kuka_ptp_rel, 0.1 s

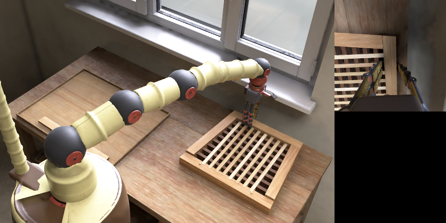R joints 18 78 5 26 -1 70 -107, 843 -271 77, -1 -1 -100, 100 -3 -1, 53. Torso joints 259. Base. Camera -485 -761 1388, 59 43 -68, 58 -81 0

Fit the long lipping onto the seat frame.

PTP_REL {A1 -0.36, A2 -4.81, A3 3.18, A4 4.23, A5 -0.02, A6 -2.61, A7 0.40}
